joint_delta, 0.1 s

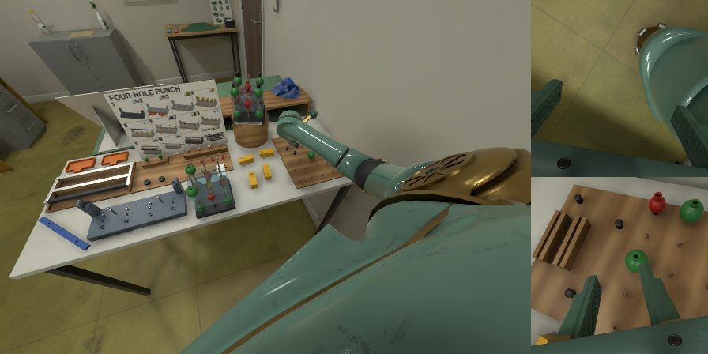R joints 27 42 -18 85 42 -115 -56, 478 -551 911, 12 -66 -75, -98 -18 0, 39. L joints -47 53 -14 126 39 -71 62, 97 335 749, 0 0 -100, 0 -100 0, 110. Torso joints 387. Base. Head -38 51. Camera 109 -47 1418, 49 -39 -78, -62 -79 0

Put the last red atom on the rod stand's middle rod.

R498533510432494565483500 L500500500500500499500500 E501500
